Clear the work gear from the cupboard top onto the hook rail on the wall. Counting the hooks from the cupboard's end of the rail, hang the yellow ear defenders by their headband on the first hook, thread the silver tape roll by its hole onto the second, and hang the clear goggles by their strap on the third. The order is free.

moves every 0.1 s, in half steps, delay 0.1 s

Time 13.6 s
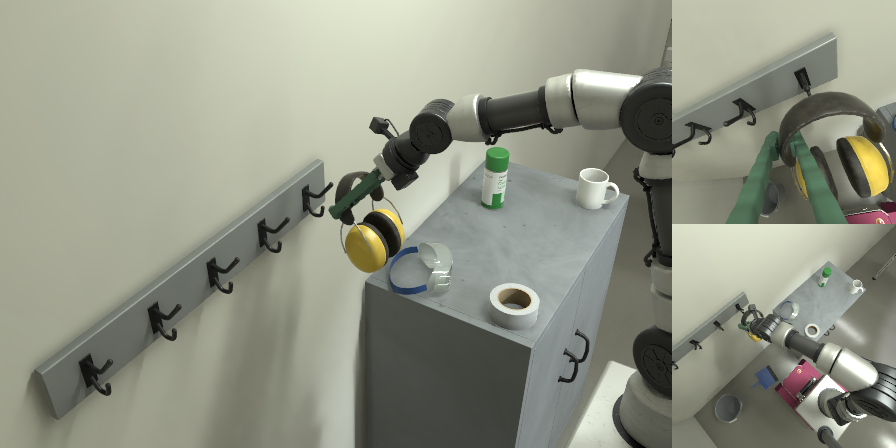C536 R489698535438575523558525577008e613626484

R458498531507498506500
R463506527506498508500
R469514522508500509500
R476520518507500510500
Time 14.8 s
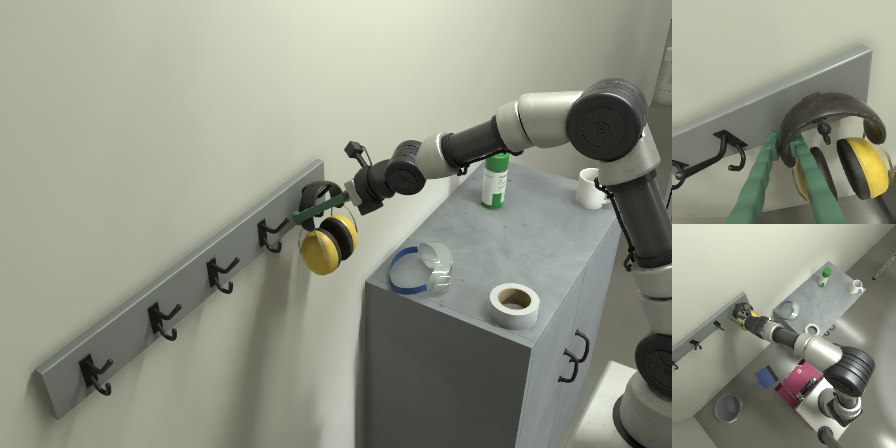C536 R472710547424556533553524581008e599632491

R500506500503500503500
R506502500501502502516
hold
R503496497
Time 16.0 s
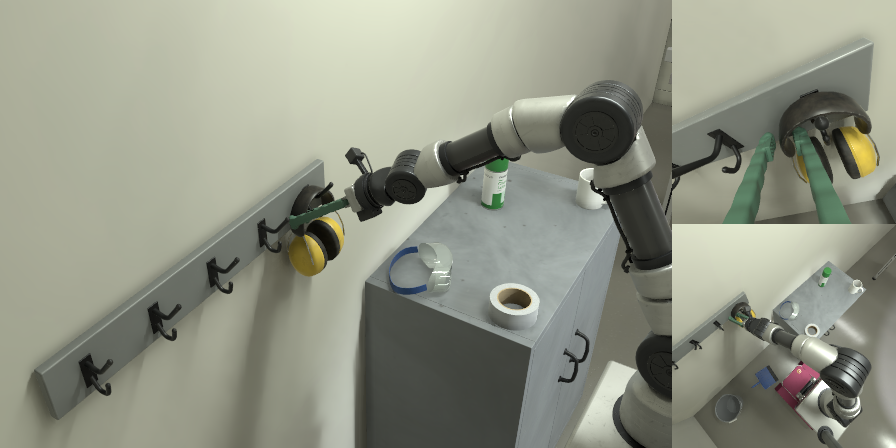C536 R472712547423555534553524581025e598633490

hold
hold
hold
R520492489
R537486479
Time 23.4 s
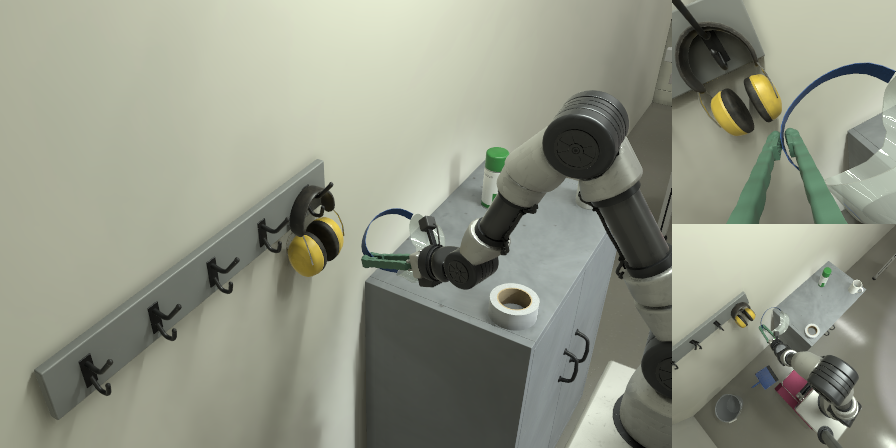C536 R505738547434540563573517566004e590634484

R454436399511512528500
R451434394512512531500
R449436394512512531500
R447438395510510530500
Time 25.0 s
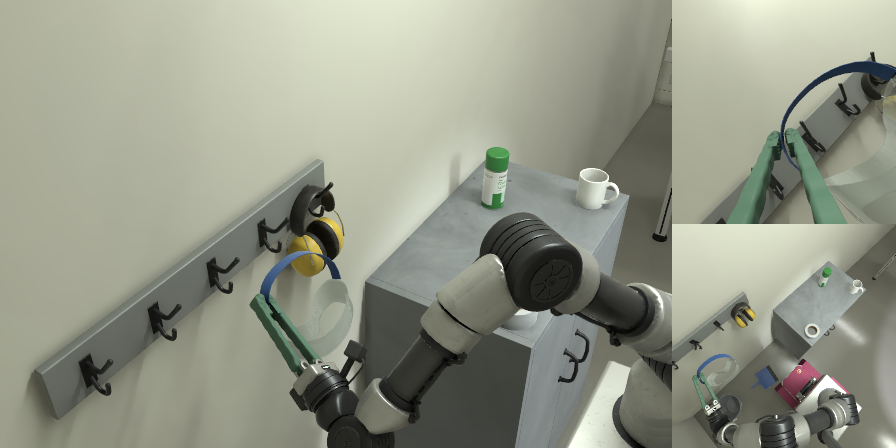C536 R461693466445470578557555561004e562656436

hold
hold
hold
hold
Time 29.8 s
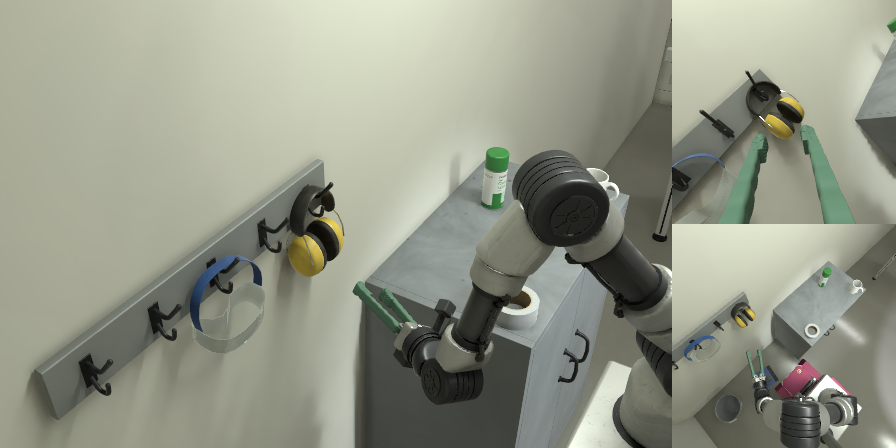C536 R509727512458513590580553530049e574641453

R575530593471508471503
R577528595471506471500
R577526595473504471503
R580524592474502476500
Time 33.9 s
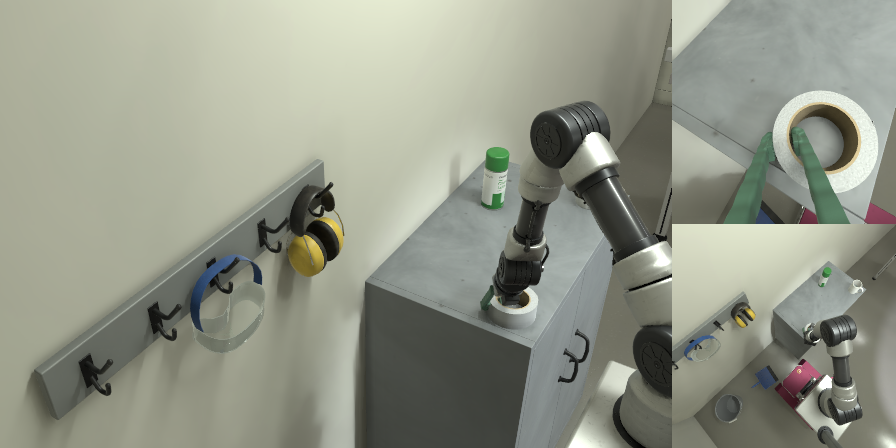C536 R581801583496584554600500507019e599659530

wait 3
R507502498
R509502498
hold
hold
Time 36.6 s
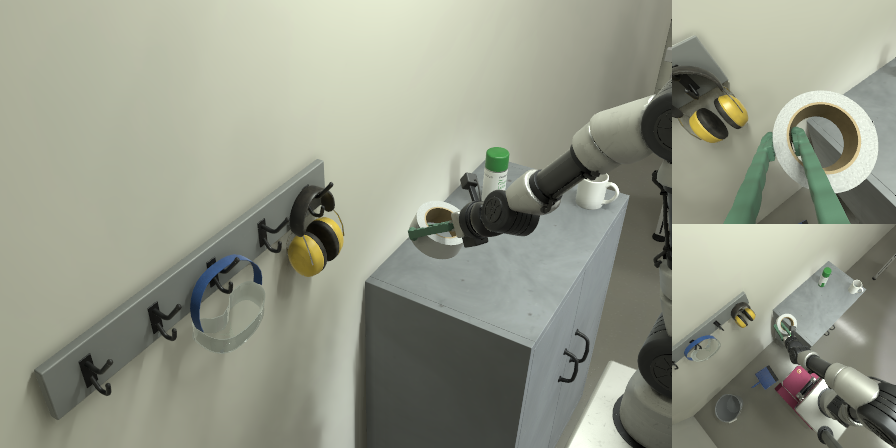C536 R530722549449557564583512555019e620622471

R430434411519480512500
R432436405519480512500
R435438402521480512500
R435440400523480513500
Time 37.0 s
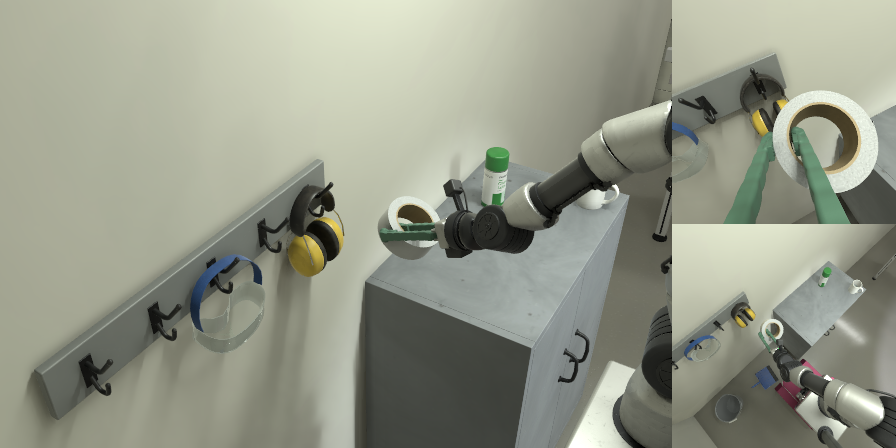C536 R513707527434541563572510569019e623621463

R433442400523478513500
R430444403523480515500
R430446409523482515500
R437454423519484512500e430514519
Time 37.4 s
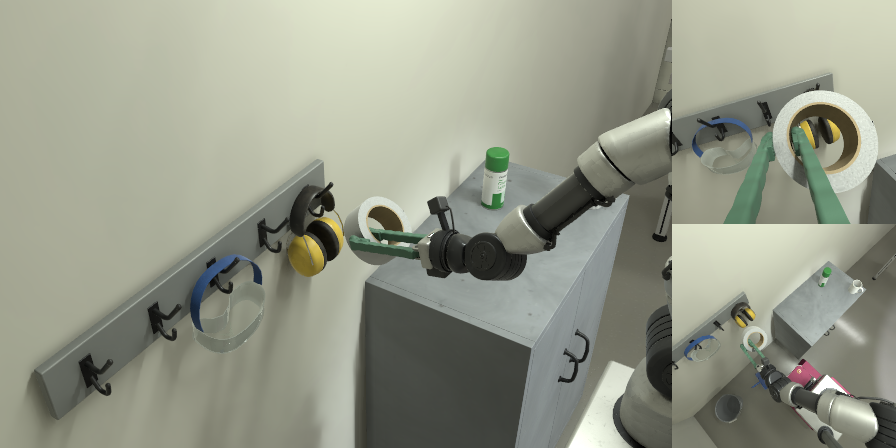C536 R498695507422524558560503580019e619621462

R446462436514488508500e434516520
R463470456509494505500
R475480470
R488486484
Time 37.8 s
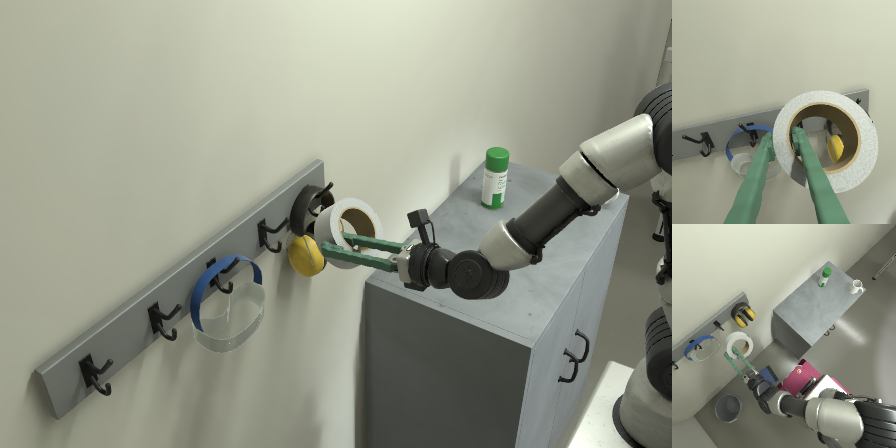C536 R489689497418516555556500583019e615622462

hold
hold
hold
hold
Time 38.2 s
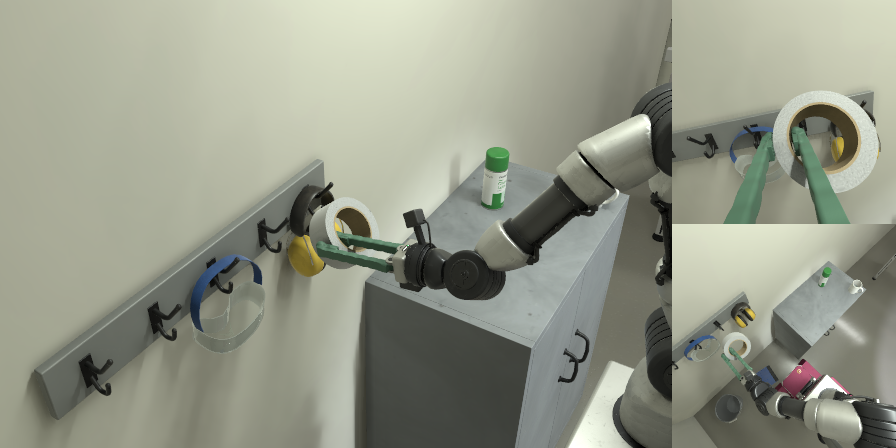C536 R487689496418516555556500583019e614622462

hold
R503496497
R501494496
hold
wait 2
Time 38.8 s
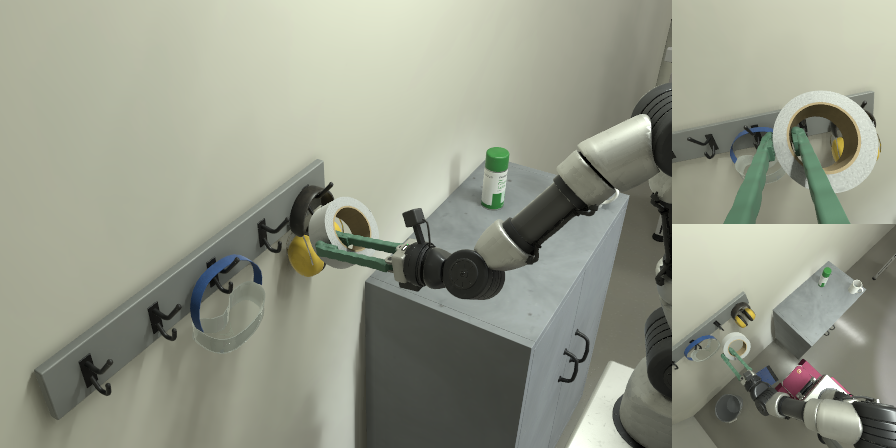C536 R487688496418516555556500583019e614622462

R488498507
R472500519502498501500
R456502531
R448500535
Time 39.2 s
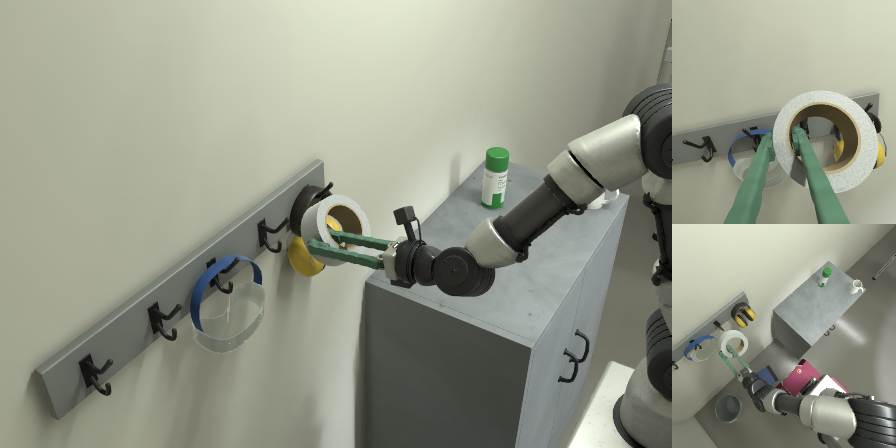C536 R483689499418516555556500583019e611623463

R448500535502498501500
R449502531504498501500
R459510528503498503500
R469518520505500506500
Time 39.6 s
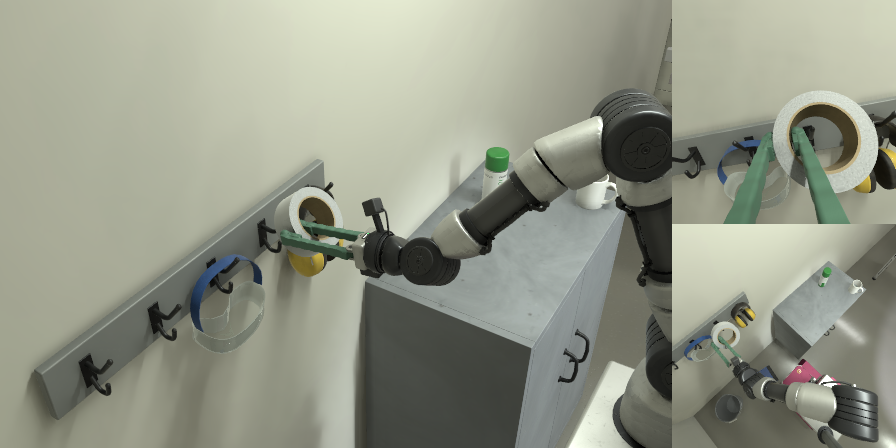C536 R471690507417515554555499584019e601626468

R477524516507500510500
R480528513507500510500
R482530511507500510500
R485526510507500510500
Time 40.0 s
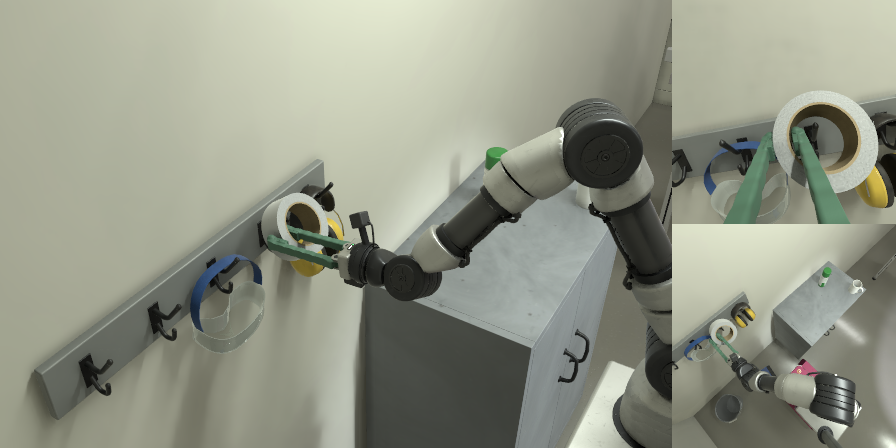C536 R465696511417507555555499584019e591632472

R490522507506500508500
R490518505506500508500
R493516504506500508500
R493518504506500508500
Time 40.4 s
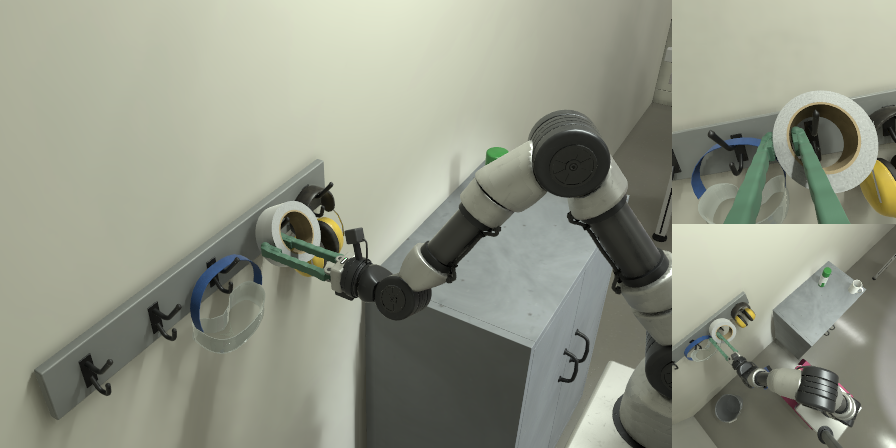C536 R461701513416499555555499584019e582637476

R493518504504500507500
R493514502505498506500
R498506499
R502500499501500502517
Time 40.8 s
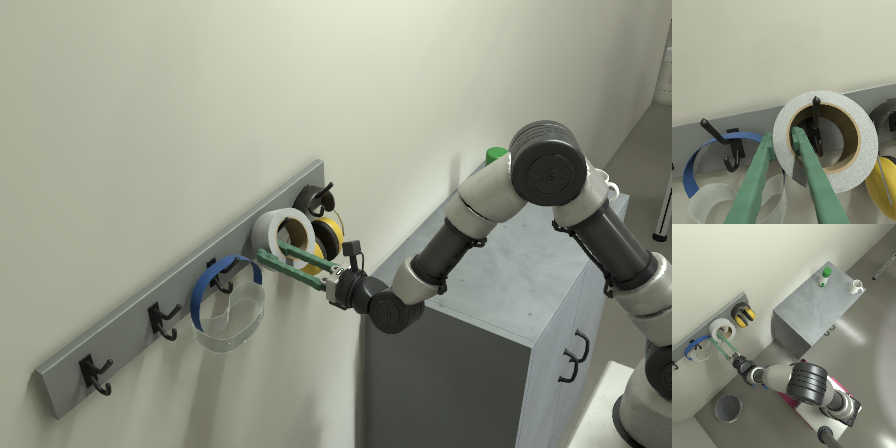C536 R459705515416494554555499584019e576642478

hold
R503498497
hold
hold
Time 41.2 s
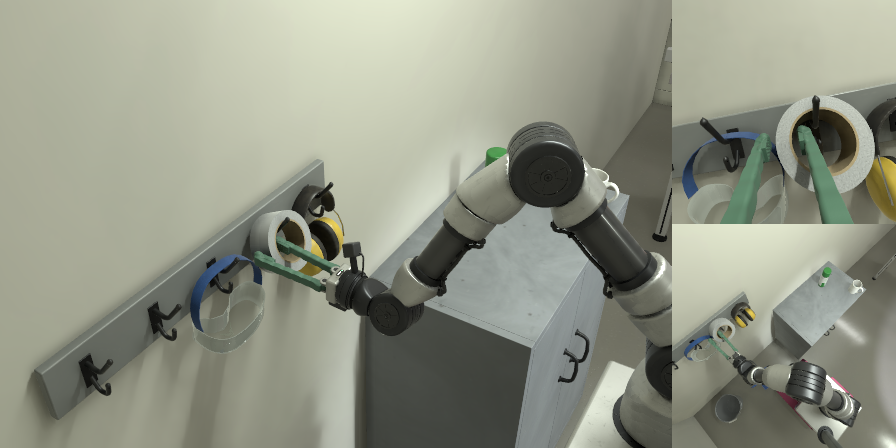C536 R459705515416493554555499584036e575643478

R502498499
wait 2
R515498490
R529500479
R539500472
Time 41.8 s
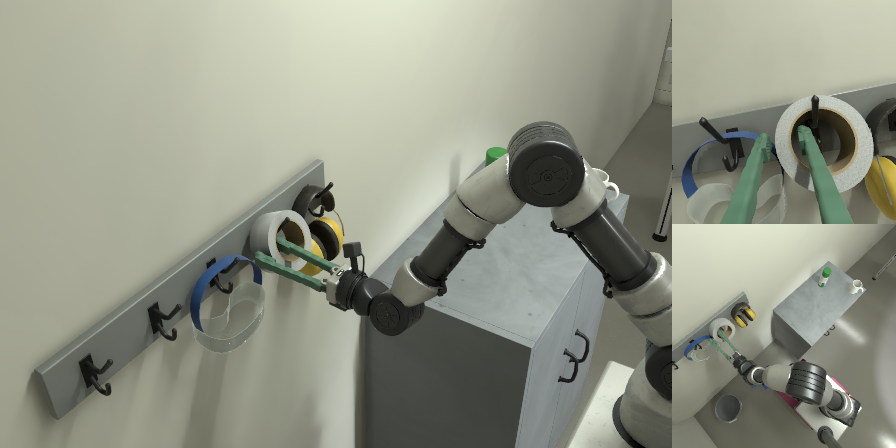C536 R461705514416493554555499584036e576642477

R546502470
R552500465
R557498462500502500525
R565498456
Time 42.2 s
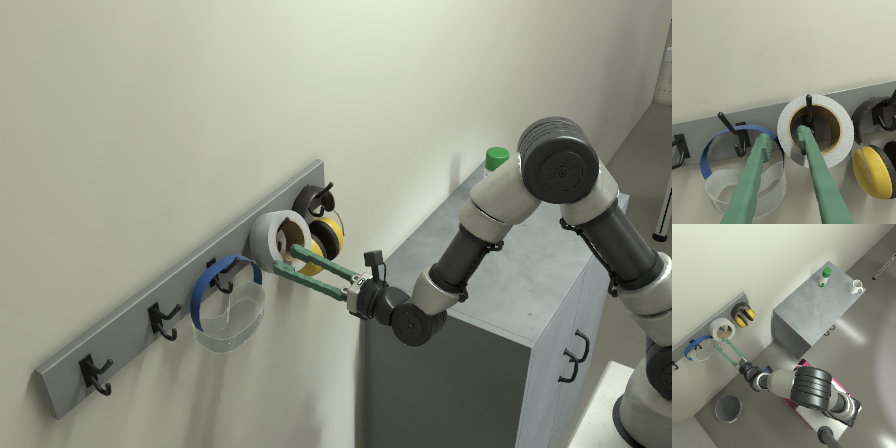C536 R471706507416493554554499584038e580638474

R570500452500500500540
R567500457
R557500462500502500519e496502501
R541500472
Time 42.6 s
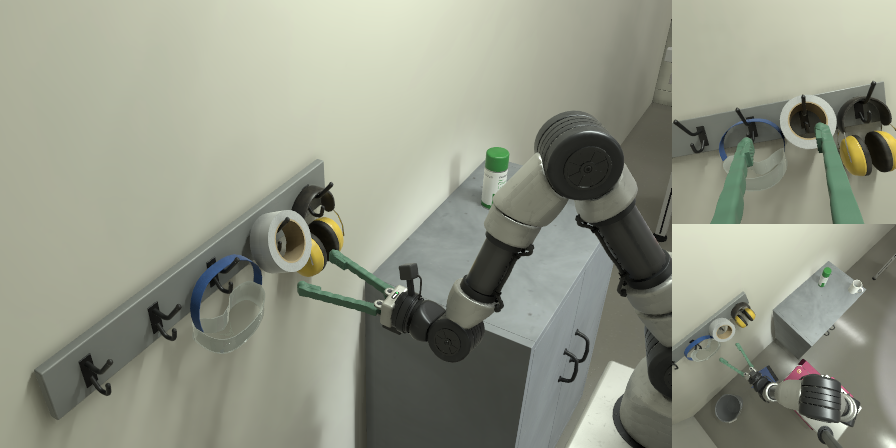C536 R484706499416493554554499584084e584635470

R528500481
R515498490
hold
hold
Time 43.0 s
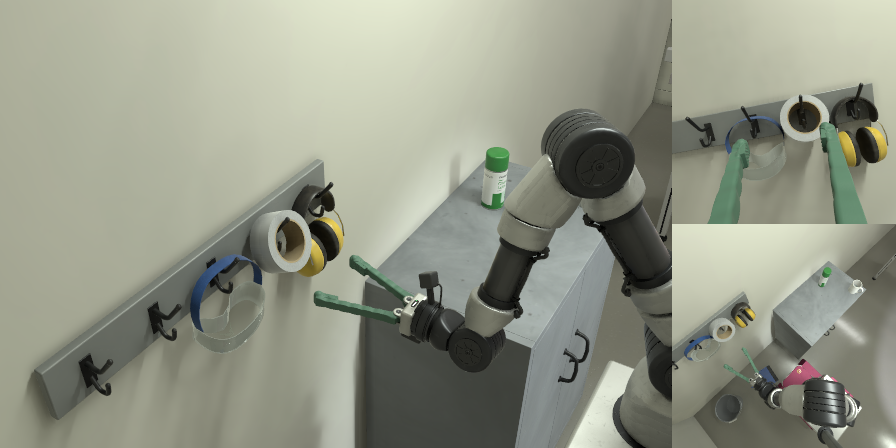C536 R490706495417493555555499583096e586633468

R501500496
hold
R503498497
hold
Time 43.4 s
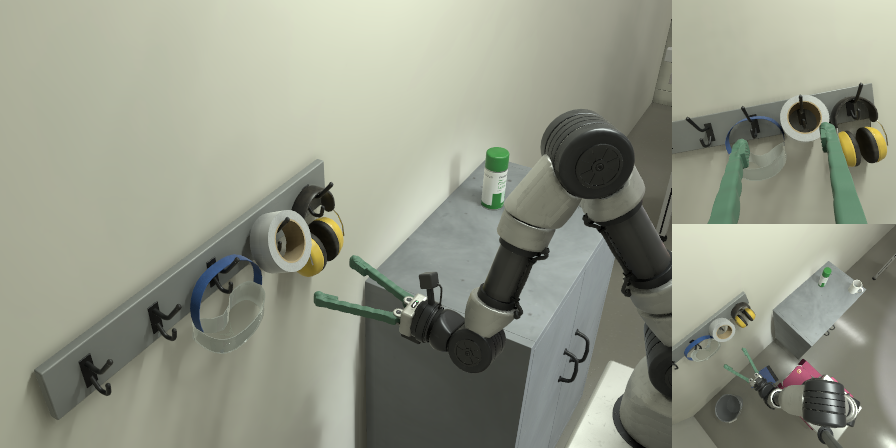C536 R490706495417493555555499583096e586633468

hold
hold
hold
hold
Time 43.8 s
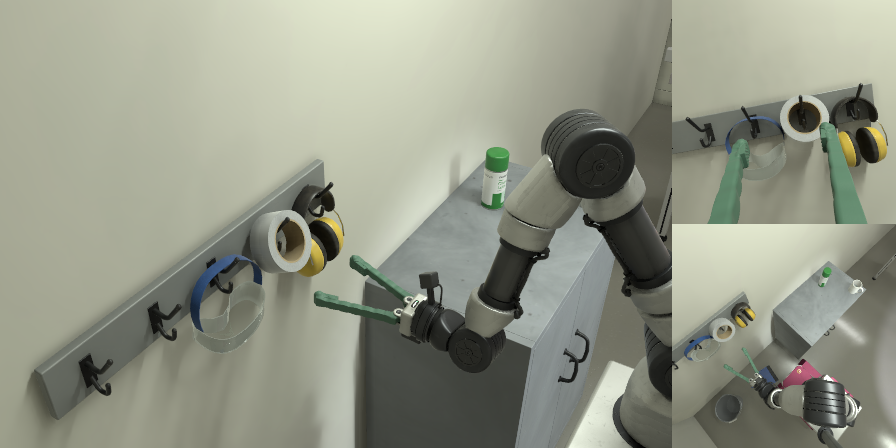C536 R490706495417493555555499583096e586633468

hold
hold
hold
hold
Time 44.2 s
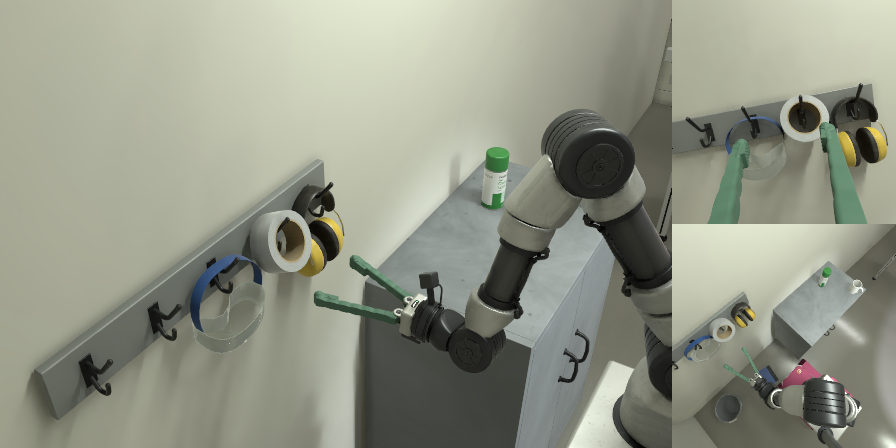C536 R490706495417493555555499583096e586633468

done
